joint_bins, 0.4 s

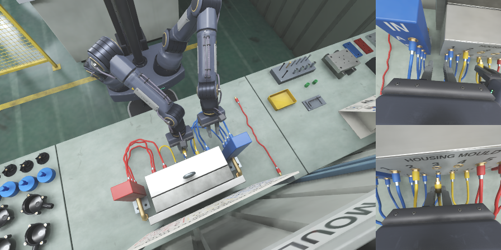R joints -37 53 -13 76 -26 43 43, 597 27 154, 39 0 -92, 0 -100 0, 15. L joints -10 29 -1 94 -40 35 33, 595 177 207, 50 0 -87, 0 -100 0, 26. Torso joints 510. Base. Camera 819 -55 1019, -35 16 -92, 39 92 1

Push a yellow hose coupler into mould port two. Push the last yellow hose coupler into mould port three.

136 137 131 108 131 136 119 1 128 128 128 128 128 128 128 61 128 128 128 128
